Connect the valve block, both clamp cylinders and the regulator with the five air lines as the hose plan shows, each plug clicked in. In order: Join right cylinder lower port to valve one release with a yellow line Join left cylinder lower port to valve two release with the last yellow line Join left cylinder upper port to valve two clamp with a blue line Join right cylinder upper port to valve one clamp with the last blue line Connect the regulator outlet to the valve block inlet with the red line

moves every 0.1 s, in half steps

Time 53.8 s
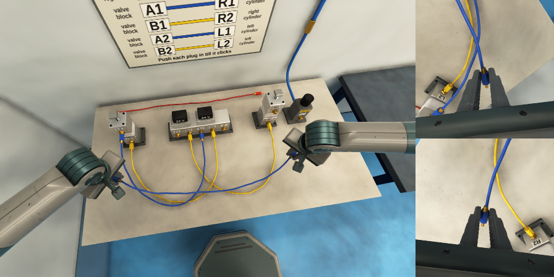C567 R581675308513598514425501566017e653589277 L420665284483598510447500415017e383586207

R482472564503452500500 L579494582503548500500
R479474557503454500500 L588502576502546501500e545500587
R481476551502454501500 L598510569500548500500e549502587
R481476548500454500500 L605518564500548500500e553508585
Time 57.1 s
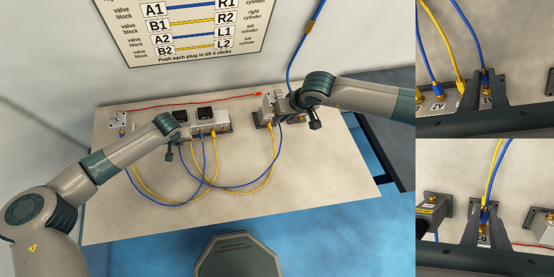C567 R569666340497598519401500485017e643583282 L467689325498598520401500486017e415600249

R498498509 L498498509
R498498509 L498500509
hold
hold
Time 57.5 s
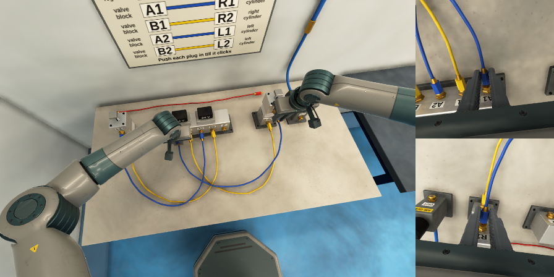C567 R569666341497598519401500485017e641584282 L467689326498598520401501486017e416600249

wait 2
R498498509 L498500509
R498498516 L498500516
R497498520 L497500520
R497498520503500500500 L497500520502500501500
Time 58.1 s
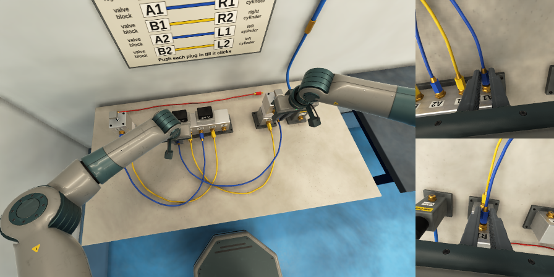C567 R569666342497598518401500485017e640584283 L467689327498598519401500486017e417600250

R498500519
hold
R502498501 L500500500
R502498494 L500502493
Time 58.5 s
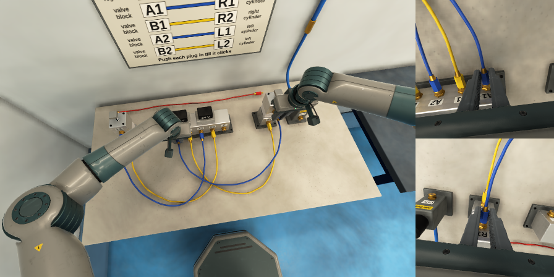C567 R569666343497598518401500485017e640584283 L467689328497598519401500486017e418600251

R502498491 L502502491
hold
hold
hold
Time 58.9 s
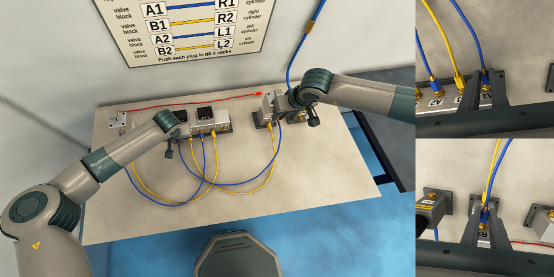C567 R569666343497598520401500485017e641584283 L467689328497598520401500486017e417600250

R500498493500500500515 L500500493498500499514
R500498493500500500514
hold
hold
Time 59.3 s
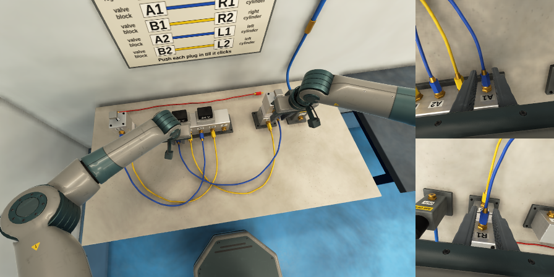C567 R569666342497598520401500485031e642584283 L467689327498598520401501486031e416600249

R501498498 L501498498
hold
hold
hold
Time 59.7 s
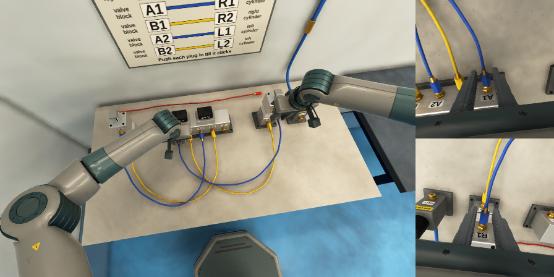C567 R569666342497598520401500485031e642584282 L467689327498598519401501486031e417600249

R499472492500502500500 L499468492502498501500e499478504
R501448486500506500500 L494436485502494501500
R502430481500516500500 L481404478500484500500
R506432479500528500500 L466392472500472500500
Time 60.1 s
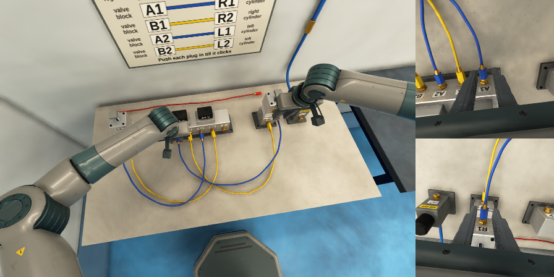C567 R569658340498598520400500490031e642580282 L465679325496598520402500481031e414595248

R506438482500536500500 L452388474498464499500
R505444484500540500500 L442388477500460500500
R505448486498542499500 L434394478497458500500e469444474
R504450491498542499500e488482503 L426400479499458502500e470446473
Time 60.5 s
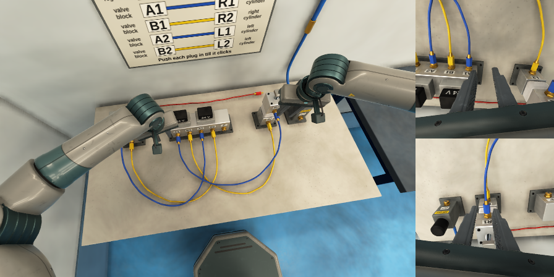C567 R570649338503598520401500513031e642575282 L455661321492598519409500459031e408586243

R504452495500540500500e479470504 L420404480499460502500e469450472
R504452498500538500500 L415408483500462500500e473454470
R504452501500536500500 L410412487498464499500
R505456504500534500500 L407418487500466500500
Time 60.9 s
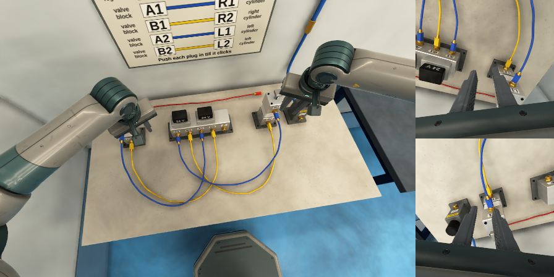C567 R570641338507598519406500535031e640570282 L441646319489598516420501440031e402578237

R505460506500532500500 L413428489499470502500
R504466505500526500500 L426440492499474502500
R503474502500518500500 L446454495499482502500
R502482501500512500500 L464468498500488500500
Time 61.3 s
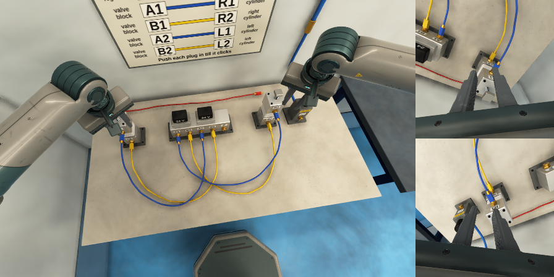C567 R571636339509598517412500548031e638567282 L429637318486598514429500430031e399574233

hold
L491490498
L500496497
hold
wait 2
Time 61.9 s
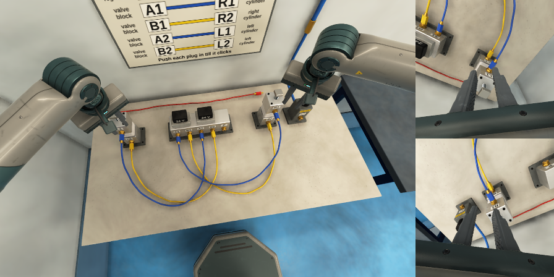C567 R571636339510598517413500550031e637566283 L427636318486598514430500428031e398573232

hold
hold
L504498498
hold
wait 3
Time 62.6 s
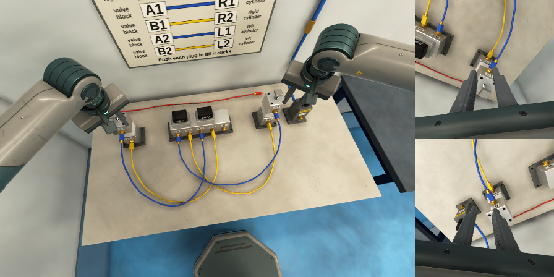C567 R571636339510598517413500550031e637566283 L427636318486598514430500428031e398573232

R502498497 B505500500
B514500500
B524501500
B532501500
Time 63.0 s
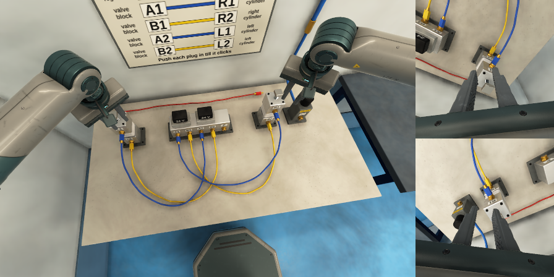C567 R570635345510598517413500550031e636567288 L426635324486598514430501428031e398573238

B539501500
B544502500
B546502499
B546501499
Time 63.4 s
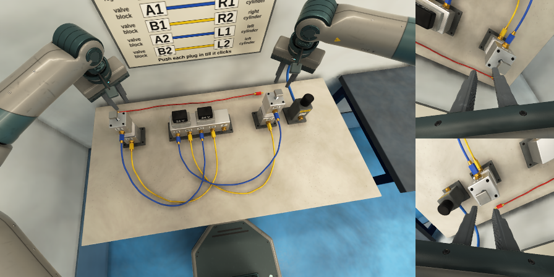C567 R567636365510598517413500550031e633567305 L423636344486598514430500428031e395573255

B545501500
B541502500
B534501500
B526501500
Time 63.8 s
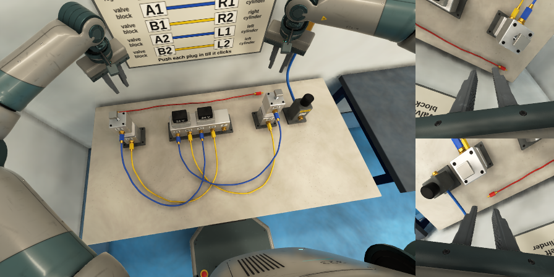C567 R564636381510598517413500550031e631566322 L420636360486598514430500428031e392573272

B518501500
hold
hold
hold
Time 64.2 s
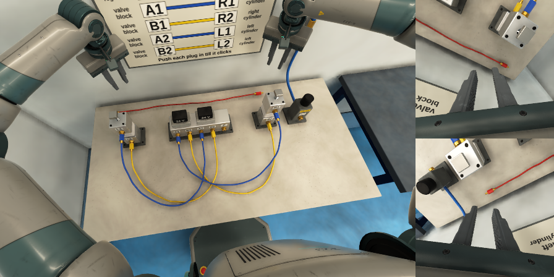C567 R563635383510598517413500550031e630566327 L420635362486598514430500428031e390573276

hold
hold
hold
hold
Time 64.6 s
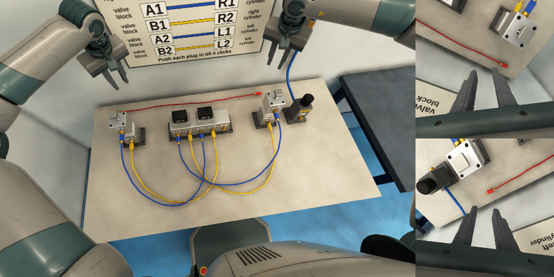C567 R563636384510598517413500550031e630566327 L420636363486598514430500428031e391573277

hold
hold
R502516501502510501500 L487498498500488500500
R501536508500520503500 L470502503501476498500
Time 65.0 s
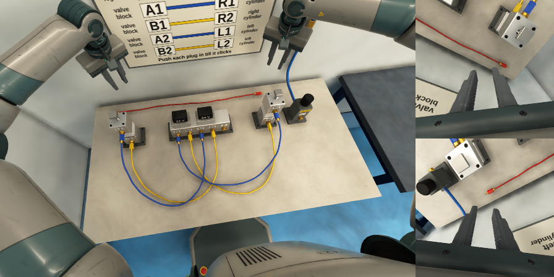C567 R563637384510598517415499552031e630567327 L419636363486598514432500426031e391573277

R501554516502528504500 L452506504501464498500
R501560518502532504500 L442506504503458500500
R501560518505532504500 L436506502503456500500
R501558516505532504500 L437506500503454500500
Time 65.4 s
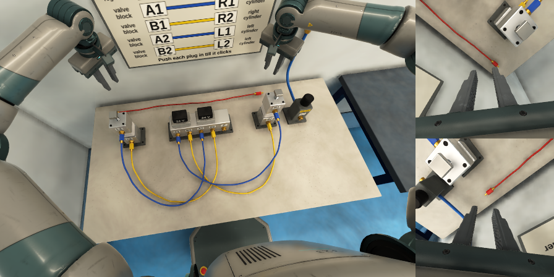C567 R563647387511598516425497566031e627572328 L409637364484598511452502413031e390574276

R501556516505532504500 L434506501503454500500
R500556517505532504500 L436506502503454500500
R498560519505532504500 L436506502504454501500e504504505
R501562518505534504500 L437510500507454500500e502502507
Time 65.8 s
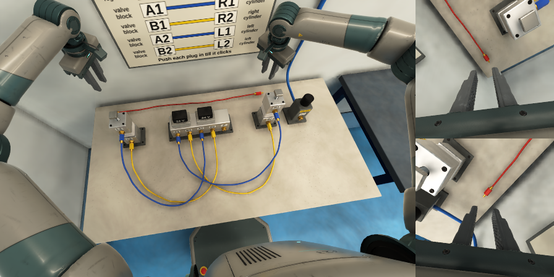C567 R563657390512598516439494579031e625578330 L398639364482598508476504403031e390575276

R500566517505536504500 L437516500507454500500
R502570514505538504500 L439528501510454500500
R502572511506540502500 L448558506510460500500
R504572508506540502500 L460590507509466502500
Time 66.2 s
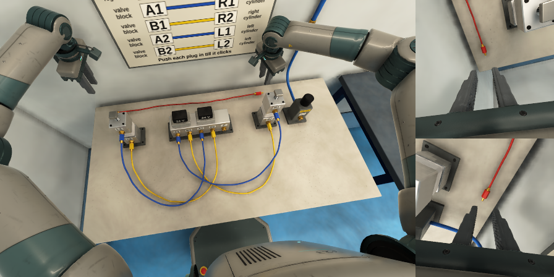C567 R563669393514598516458492590031e621585331 L388645365480598508502508400031e389577275

R501566506506536502500 L474614508504476501500
R502560504506532502500 L484624508504482501500e514558521
R502552501506528502500e478532503 L493628510e519560524
R504548498504526501500 L497628508502492501500e525562526
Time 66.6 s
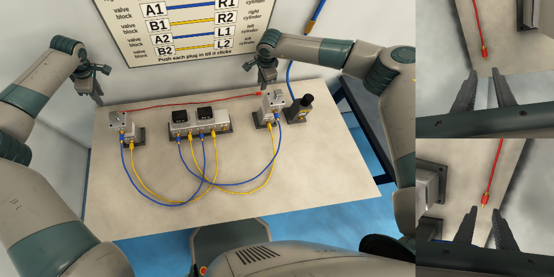C567 R563679394516597516476489596031e618591332 L385666367479598507512510401031e390587277

R504538498504522501500 L499614504e527558528
R505532496503518500500 L497598500502496501500
R502522497502512501500 L500570500
R501512498502508501500 L501546498502498501500
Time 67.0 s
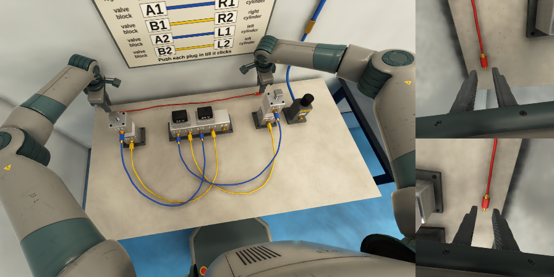C567 R563684394518597515486487598031e615594332 L384683368479597507514510401031e393595280

R502506497 L503522500
hold
R504500498
hold
hold
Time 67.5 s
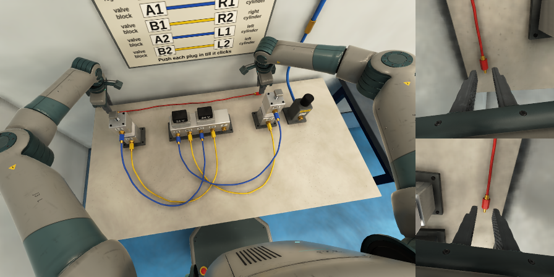C567 R563685394518597515487487598031e615595332 L384685368479597507514510402031e394597280

R501498498 L502498497
R501502498500500500494 L502500497500500500494
R499518502 L506518499
R498536503 L508538503503500500500
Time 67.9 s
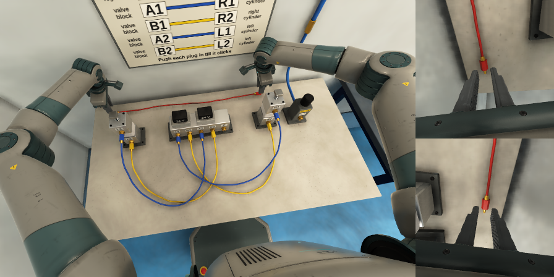C567 R563687394518597515487487598025e615595332 L385686368479597507514510402025e394597280

R498548506 L511552506
R498548509 L508552506
R498540506 L505542504
R500530503 L503530500500498500500
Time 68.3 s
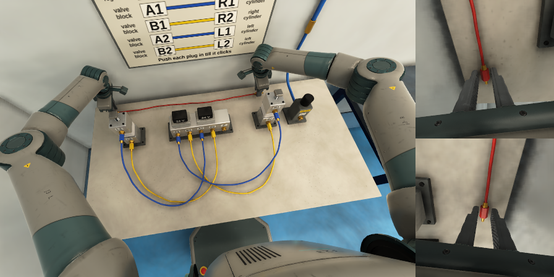C567 R562695396518597515487487598025e612600332 L385695369479597508514511402025e396602282

R500520500 L504520498
R501512498 L504512498
R501506498
hold
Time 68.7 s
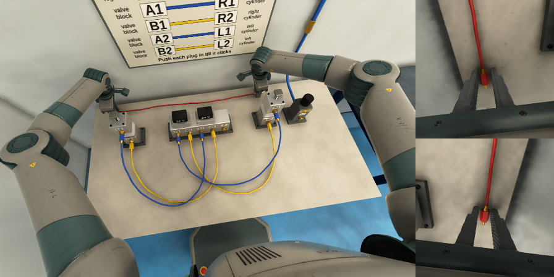C567 R562697396518597515487487598025e611602332 L386697370479597508515511402025e398604283

hold
R501498498502500501475 L501498498500500500475
hold
hold
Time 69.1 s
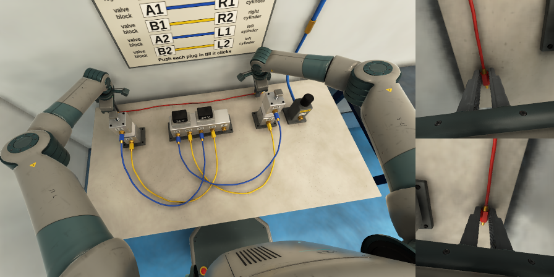C567 R562697396518597516487487598017e611602332 L386697370479598507515511402017e398604283

hold
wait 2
R503464492500496500500 L503462492502504501500
R502428487500492500500 L504426488502508501500e477458488
R503388482500488500500 L504384485502512501500e467438478
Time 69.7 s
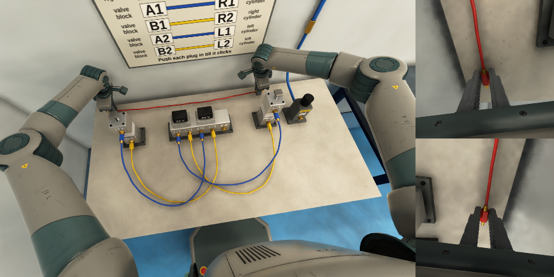C567 R562691395517597517484486598017e613600332 L386691369479597509512512401017e396602281

R504368481498486499500 L505364484500514500500e470432477
R503358482498486499500 L505354484498514499500e476432482
R504356485498486499500 L508352486498514499500e480436483
R504354485498486499500 L510352487498514499500e484434485
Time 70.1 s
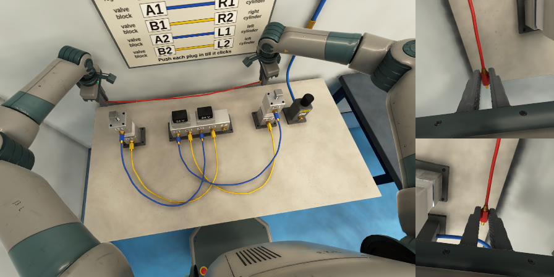C567 R562668393516597518476486596017e619587331 L386668367480597511504512401017e390590276

R503356482498486499500 L511356486498516499500
R505372476498486499500 L509370482499516502500
R505396474498486499500 L508394479499514502500
R506434479 L506432482
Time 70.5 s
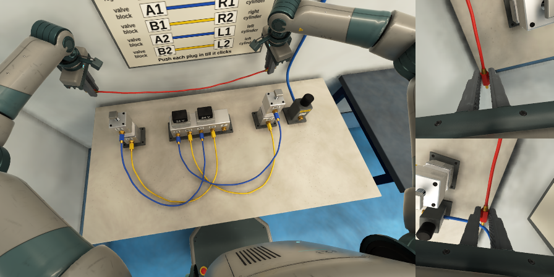C567 R563647389515597519468487594017e624575330 L388647364480597512496512401017e386581272

L504464491
hold
hold
hold
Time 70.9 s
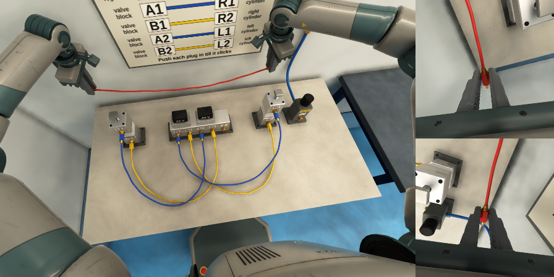C567 R563645389515597518467487594017e624573329 L388645364481597512495511401017e386579271

L502496497
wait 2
R502498497 L502496497
hold
L502496497
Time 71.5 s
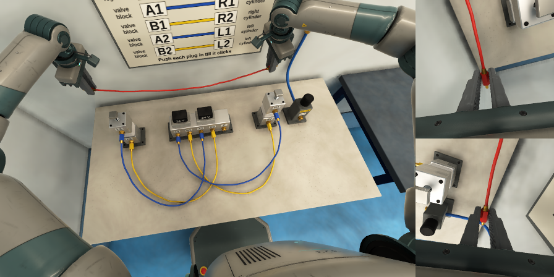C567 R563645389515597518467487594017e624573329 L388645364481597512495511401017e386579271

hold
hold
R509474474499492502500 L512472477498508499500
R514452448497482500500 L525450454496518499500
R525442414496472499500 L543440417494528501500e470472447
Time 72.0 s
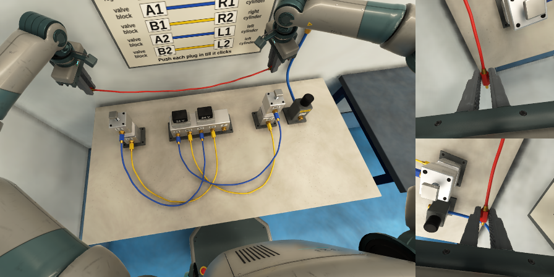C567 R564641384514597519462488592017e627571328 L390641360481597512489510401017e384578268

R531450388492466497500 L556450389492534501500
R536470372491462496500e570478467 L563468373492538501500
R537486370489460494500e564484468 L566484369490540500500
R539498372488460493500e565490467 L566496369489540502500
